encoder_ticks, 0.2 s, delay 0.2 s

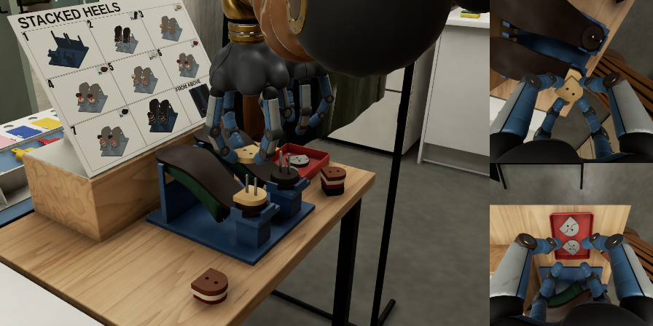R joints 11 0 19 87 0 -87 -160, 478 -466 124, 0 0 -100, -64 77 0, 59, tips 0 -39 179, 40 0 178, 0 40 179, -39 0 178. L joints -46 9 -3 85 1 -94 113, 428 -157 190, -1 0 -100, -45 -89 0, 48, tips 0 34 179, 33 0 179, 0 -33 179, -32 0 179. Torso joints 802. Camera 59 504 529, 45 -78 -44, -87 -49 -1
2174,2052,2259,3033,2048,1061,233,59,0,-39,179,40,0,178,0,40,179,-39,0,178,1524,2152,2008,3016,2055,973,3333,48,0,34,179,33,0,179,0,-33,179,-32,0,179,802

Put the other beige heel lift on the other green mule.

2174,2051,2259,3034,2049,1061,233,59,0,-39,179,40,0,178,0,40,179,-39,0,178,1462,2220,1999,2924,2060,1004,3579,32,0,31,177,29,0,178,0,-29,177,-29,0,178,802
